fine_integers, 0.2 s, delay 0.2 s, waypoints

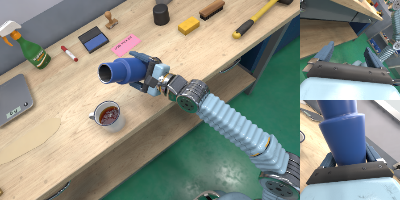R 671 -94 1027, 94 35 0, 25 -66 71, 78. L 367 300 848, 48 -80 -36, -67 -60 43, 94. Camera 268 4 1487, 49 -14 -86, -56 -81 -18
67149,-9393,102682,17086,10992,19793,7846,36710,30046,84813,20152,-5653,10515,9400

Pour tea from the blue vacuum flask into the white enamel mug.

66574,-10763,103722,18463,10008,20777,5600,36719,30027,84815,20155,-5664,10527,9400
